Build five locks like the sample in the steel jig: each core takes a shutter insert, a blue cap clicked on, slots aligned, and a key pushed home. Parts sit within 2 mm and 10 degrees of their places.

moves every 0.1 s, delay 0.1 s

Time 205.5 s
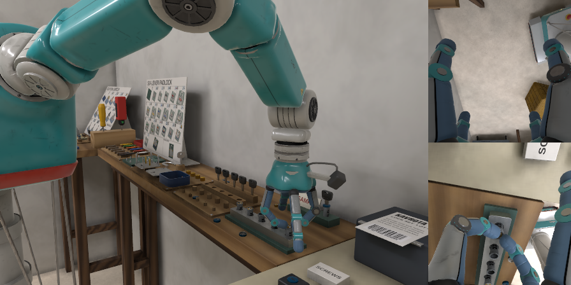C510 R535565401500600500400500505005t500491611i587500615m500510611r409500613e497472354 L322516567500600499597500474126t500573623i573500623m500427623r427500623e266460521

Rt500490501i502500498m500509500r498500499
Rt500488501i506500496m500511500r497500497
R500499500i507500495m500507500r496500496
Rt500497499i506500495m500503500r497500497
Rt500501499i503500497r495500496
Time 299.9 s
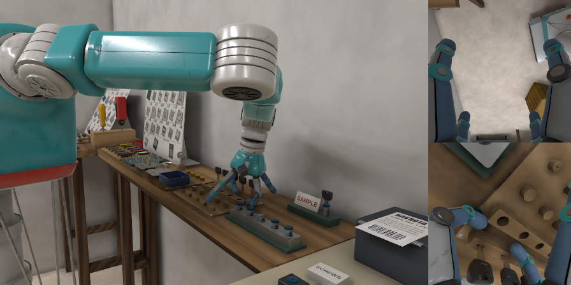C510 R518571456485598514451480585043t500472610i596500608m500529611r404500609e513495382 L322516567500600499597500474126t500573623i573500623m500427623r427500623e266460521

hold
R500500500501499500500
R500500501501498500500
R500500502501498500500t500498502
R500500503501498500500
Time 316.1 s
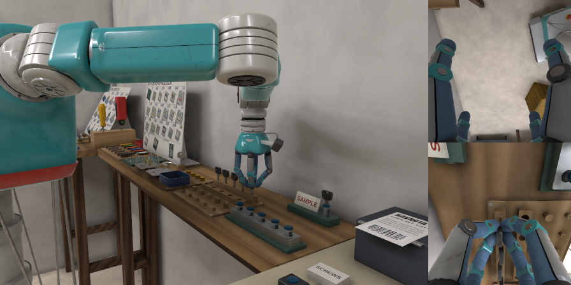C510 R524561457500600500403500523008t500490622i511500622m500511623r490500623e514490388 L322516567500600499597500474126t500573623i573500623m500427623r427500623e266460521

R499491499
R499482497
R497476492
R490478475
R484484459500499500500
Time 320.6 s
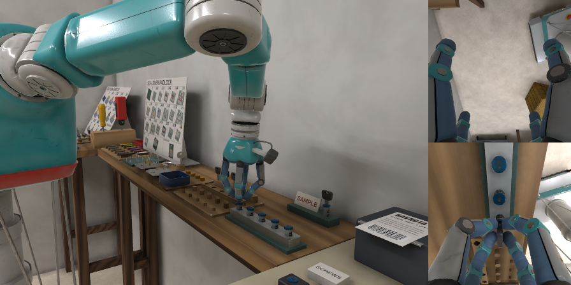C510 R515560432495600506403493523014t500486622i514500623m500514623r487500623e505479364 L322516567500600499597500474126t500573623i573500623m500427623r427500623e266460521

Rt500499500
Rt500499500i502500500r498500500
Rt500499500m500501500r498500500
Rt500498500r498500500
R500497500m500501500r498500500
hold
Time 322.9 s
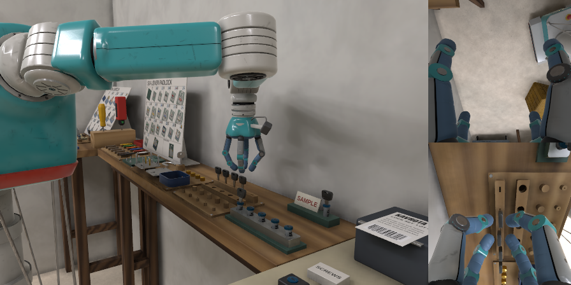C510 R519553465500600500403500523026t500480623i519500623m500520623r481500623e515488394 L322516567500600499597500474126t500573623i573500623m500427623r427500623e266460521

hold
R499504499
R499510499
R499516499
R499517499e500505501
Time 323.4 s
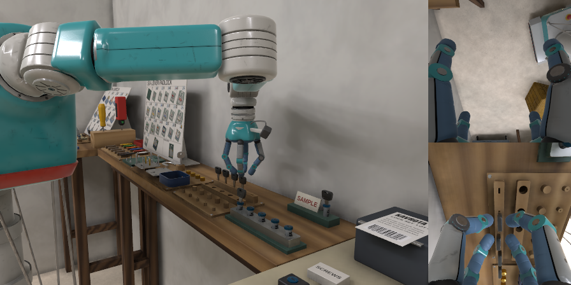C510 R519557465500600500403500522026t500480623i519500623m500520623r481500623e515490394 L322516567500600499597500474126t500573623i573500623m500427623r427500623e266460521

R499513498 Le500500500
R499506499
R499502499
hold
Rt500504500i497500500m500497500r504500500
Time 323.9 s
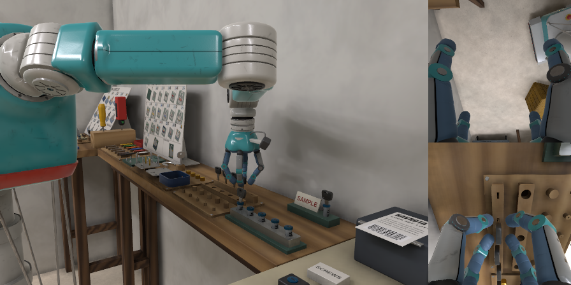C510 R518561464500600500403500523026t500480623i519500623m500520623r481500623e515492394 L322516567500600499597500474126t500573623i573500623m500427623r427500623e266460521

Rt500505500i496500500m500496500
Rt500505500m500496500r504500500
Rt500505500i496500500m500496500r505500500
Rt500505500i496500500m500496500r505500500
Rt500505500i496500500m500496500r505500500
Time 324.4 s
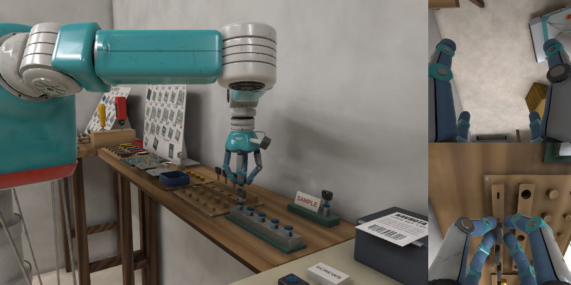C510 R519561464500600500403500523015t500487623i515500623m500515623r486500623e515492394 L322516567500600499597500474126t500573623i573500623m500427623r427500623e266460521

Rt500501500i496500500m500495500r505500500
Rt500499500i495500500m500495500r501500500
Rt500503498i497500498m500497498r504500498
Rt500509496i492500495m500492495r510500495
Rt500511495i490500494m500490494r513500493
hold
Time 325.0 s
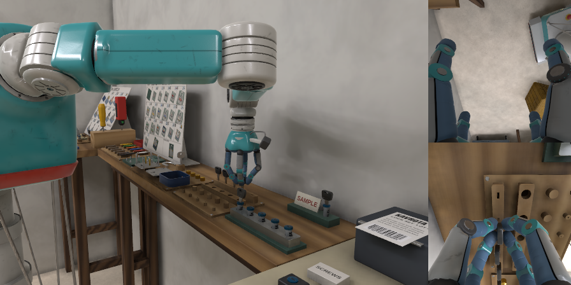C510 R519561464500600500403500523009t500490623i512500622m500512622r489500623e515492394 L322516567500600499597500474126t500573623i573500623m500427623r427500623e266460521

Rt500508496m500490495
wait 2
R499496500
R499492500
R500483499
R500475496
R501473481e497481482 Le500500500
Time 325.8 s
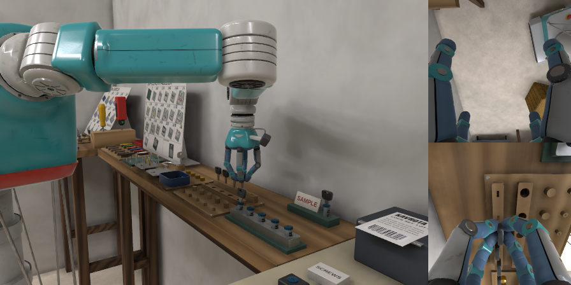C510 R519557464500600500403500523008t500490623i511500622m500511622r490500623e515490393 L322516567500600499597500474126t500573623i573500623m500427623r427500623e266460521

R501474465
R502474456
R502476454
R502476453
R502477453499501500500
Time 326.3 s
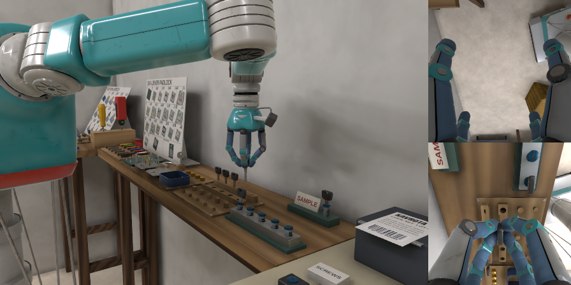C510 R519544444501600501403500523008t500490623i511500622m500511622r490500623e508478372 L322516567500600499597500474126t500573623i573500623m500427623r427500623e266460521

R502484453
R502495455
R501514471
R500529488
R500528498
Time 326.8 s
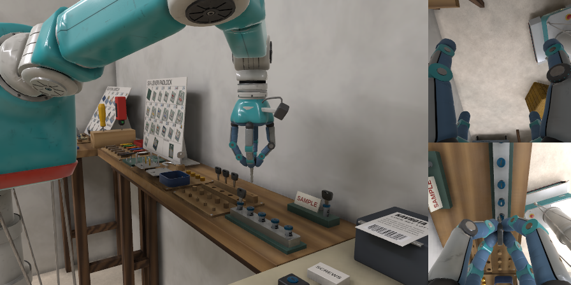C510 R520544424501600500403501523008t500490623i511500622m500511622r490500623e500472359 L322516567500600499597500474126t500573623i573500623m500427623r427500623e266460521

R500516500
R499505499
hold
R500498500
hold
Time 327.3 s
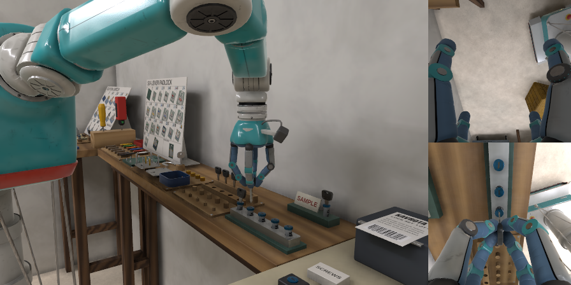C510 R520551424501600500403501523008t500490623i511500622m500511622r490500623e501473359 L322516567500600499597500474126t500573623i573500623m500427623r427500623e266460521

hold
hold
R500500501
R500502502498498501500i490499495r511499494
R500503503496497502500i490499495r511499494
R500503502i490499495r511499494
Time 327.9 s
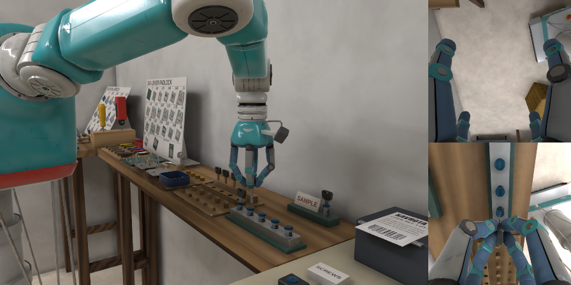C510 R520552425500600498402500522008t500490623i511500622m500511622r490500623e503475361 L322516567500600499597500474126t500573623i573500623m500427623r427500623e266460521

R499503500i491499495r511499494
R499504499i491499495r511499494
R499504500i491499495r511499494
R500504500i491499495r511499494
R500504500i491499495r511499494
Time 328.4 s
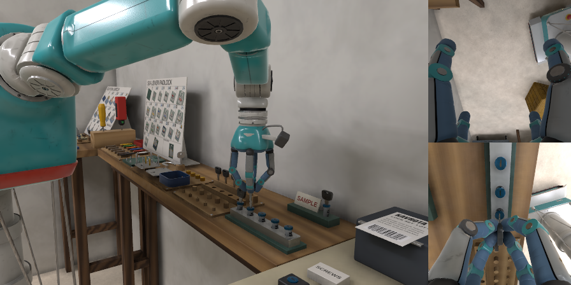C510 R520554425499600496402500521008t500490623i511500622m500511622r490500623e503476362 L322516567500600499597500474126t500573623i573500623m500427623r427500623e266460521

R500504499i491499495r511499494
R500504499i491498495r511498494
R500504500500499500500i491498495r511498494
R499504500i491498495r511498494
R499504500i491498495r511498494
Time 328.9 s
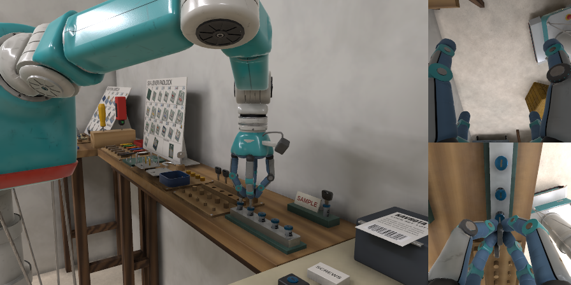C510 R520557425499600496402500520008t500490623i511500622m500511622r490500623e504477363 L322516567500600499597500474126t500573623i573500623m500427623r427500623e266460521

R499504500i491498496r511498494
R500505499i491498496r511498494
R500504499i491498496r511498494
R500502500i491498495r511498494
Ri490498495r511498494
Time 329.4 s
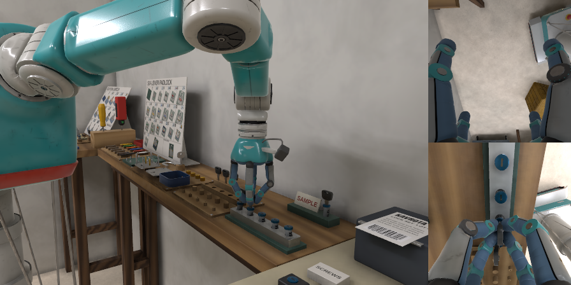C510 R520560425499600496402500520008t500490623i511500622m500511622r490500623e505478363 L322516567500600499597500474126t500573623i573500623m500427623r427500623e266460521

Rt500509495i488498493m500488493r513498492
Rt500510494i487498493m500486492r514498491
Rt500511494i486498492r515498491
R499499499i487498492r515498491
R499498499i487498493r515498492
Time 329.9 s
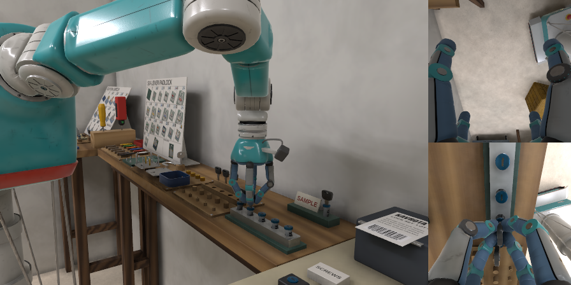C510 R520560425499600496402500520007t500490622i511500622m500511622r490500622e505478363 L322516567500600499597500474126t500573623i573500623m500427623r427500623e266460521

Rt500509496i489498494m500488494r513498493
R500498500t500506497i493498496m500492496r508498495
Rt500502499i497499499m500497499r504499498
Rt500500499i500500499m500501500r500500499
Rt500498500i501500500m500502500r499500500
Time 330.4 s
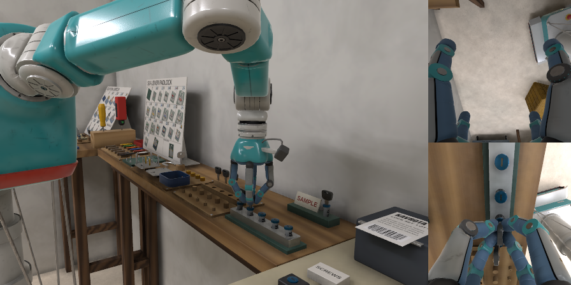C510 R520560425499600496402500520009t500489623i512500622m500512622r489500622e505478363 L322516567500600499597500474126t500573623i573500623m500427623r427500623e266460521

Rt500497500i503500500m500503500r497500500
Rt500497500i503500500m500503500r497500500
Ri503500500m500503500
Rr498500500
Rt500498500i501500500m500501500r498500500
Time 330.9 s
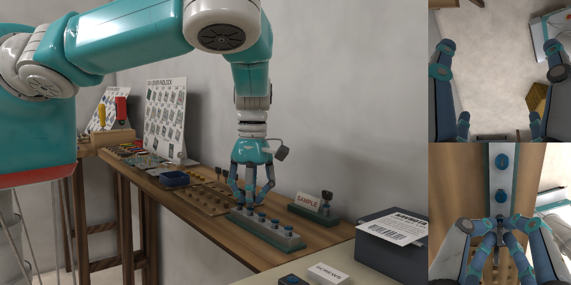C510 R520560425499600496402500520016t500486623i515500622m500515622r486500623e505478363 L322516567500600499597500474126t500573623i573500623m500427623r427500623e266460521

Rt500498500r498500500
Rt500498500i501500500m500501500
Ri501500501m500501501r498500501
Rt500499500
R500497500i501500501
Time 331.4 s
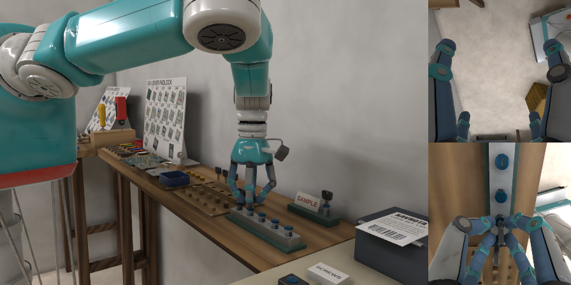C510 R520560425499600496402500520020t500483623i517500623m500517623r483500623e505478363 L322516567500600499597500474126t500573623i573500623m500427623r427500623e266460521

hold
R500498499
hold
hold
hold
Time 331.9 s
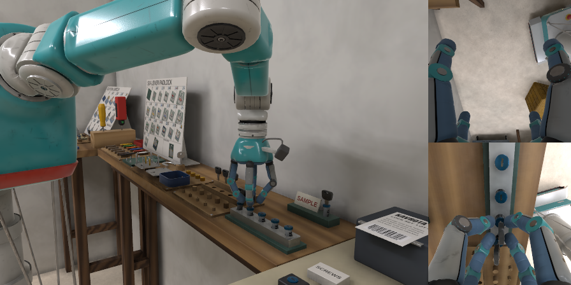C510 R520560425499600496402500520021t500483623i517500623m500517623r483500623e504478363 L322516567500600499597500474126t500573623i573500623m500427623r427500623e266460521

hold
R500495500t500497500i503500500m500503500r497500500
R500490500
R500479501
R499470504i501500500m500501500
R493471519501501499500
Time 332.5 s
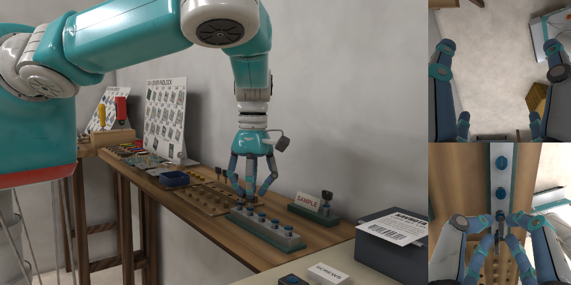C510 R520552426499600496402500520026t500480623i520500623m500520623r480500623e503476362 L322516567500600499597500474126t500573623i573500623m500427623r427500623e266460521

R486480536
R482493548501501500500e519512534
R481503553502501500500e520515543
R483507554
R488508554
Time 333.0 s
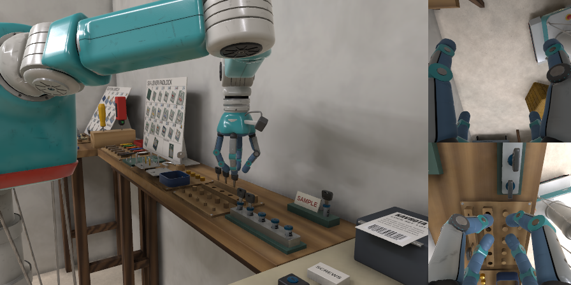C510 R512550450500600498402500522026t500480623i520500623m500520623r480500623e512482381 L322516567500600499597500474126t500573623i573500623m500427623r427500623e266460521

R498507554502501500500
R507506550
R509503535
R506500520501500499500
R503499508
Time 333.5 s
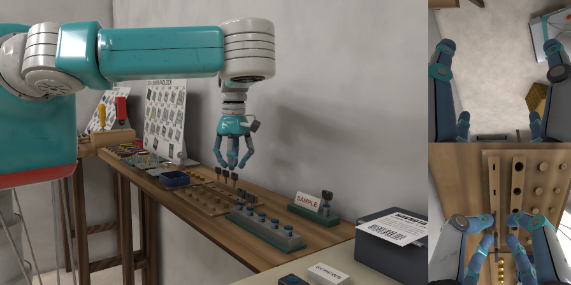C510 R514553472500600500403500523026t500480623i520500623m500520623r480500623e515490401 L322516567500600499597500474126t500573623i573500623m500427623r427500623e266460521

hold
hold
hold
R500504499
R500510499
R500516500
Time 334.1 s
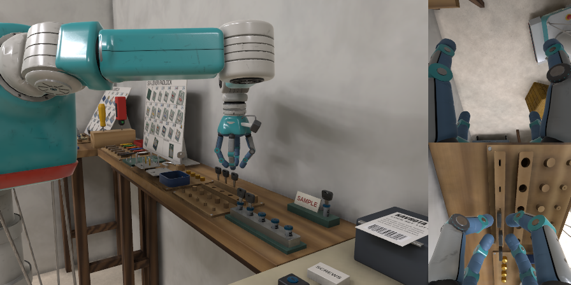C510 R514554473500600500403500523026t500480623i520500623m500520623r480500623e515491401 L322516567500600499597500474126t500573623i573500623m500427623r427500623e266460521

R500517500500501500500
R500512499
R500506499
R500502500
hold
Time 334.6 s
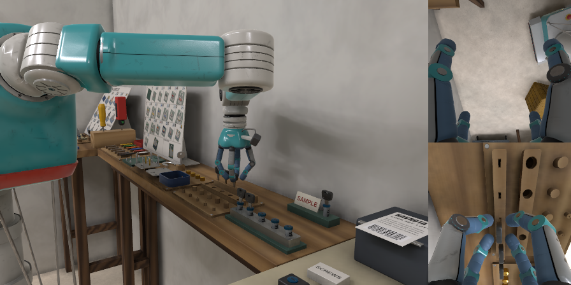C510 R514561473500600500403500524026t500480623i520500623m500520623r480500623e515494402 L322516567500600499597500474126t500573623i573500623m500427623r427500623e266460521

hold
Rt500504500i496500500m500495500r505500500
Ri495500500m500494500r506500500
Rt500504500i495500500
Rt500505500i495500500m500494500r506500500
Ri495500500m500494500r506500500
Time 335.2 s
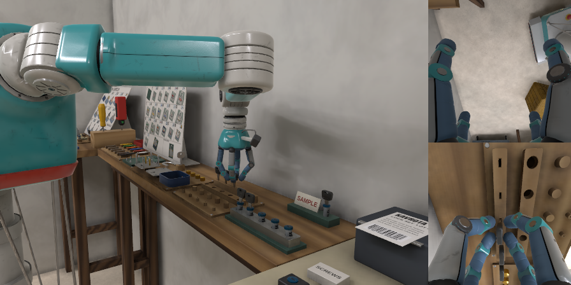C510 R514562473500600500403500523017t500484623i515500623m500515624r485500624e515494402 L322516567500600499597500474126t500573623i573500623m500427623r427500623e266460521

Rt500504500i495500500m500494500r506500500
Rt500505500i494500500m500499499r501500499
Rt500502499i496500498m500494497r506500497
Rt500506496i490500494m500488493r512500493
Rt500510494i484500490m500482490r518500490
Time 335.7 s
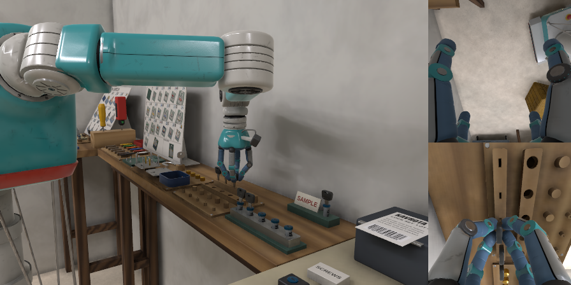C510 R514561473500600500403500523010t500488623i511500624m500511624r488500624e515494402 L322516567500600499597500474126t500573623i573500623m500427623r427500623e266460521

Rt500511494i484500490m500482490r518500490
hold
Rt500509495
hold
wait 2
R500495499
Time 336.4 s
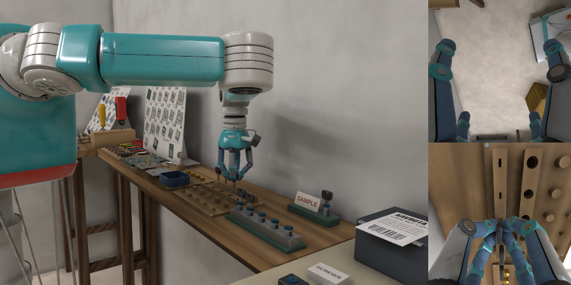C510 R514561473500600500403500523008t500489622i510500623m500510623r490500623e515494402 L322516567500600499597500474126t500573623i573500623m500427623r427500623e266460521

R500491499
R500482498
R501475493
R504474477e499481477 Le500500500
R508478460e497480462
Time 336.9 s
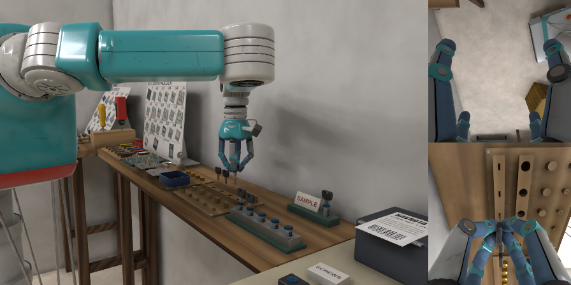C510 R515552466500600500403500523007t500489622i510500622m500510623r490500623e515489397 L322516567500600499597500474126t500573623i573500623m500427623r427500623e266460521

R509480451e493479453 Le500500500
R510481448
R509482449500499501500
R510480449
R509481449
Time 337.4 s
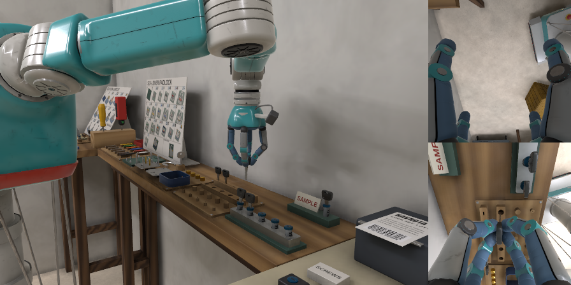C510 R520543442500600501403500523007t500489622i510500622m500510623r490500623e508478372 L322516567500600499597500474126t500573623i573500623m500427623r427500623e266460521

R510482449
R510487449
R509497453
R506516467
R502532486
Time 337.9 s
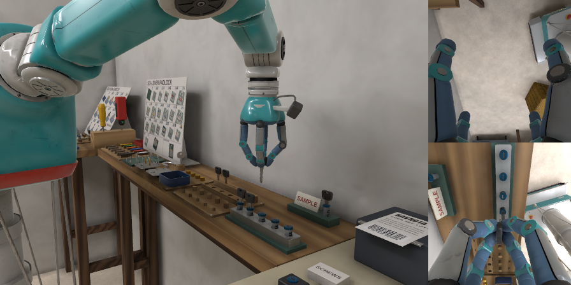C510 R525542418500600501403500523007t500489622i510500622m500510623r490500623e496469355 L322516567500600499597500474126t500573623i573500623m500427623r427500623e266460521

R500530496
R500517499
R499506500
hold
hold
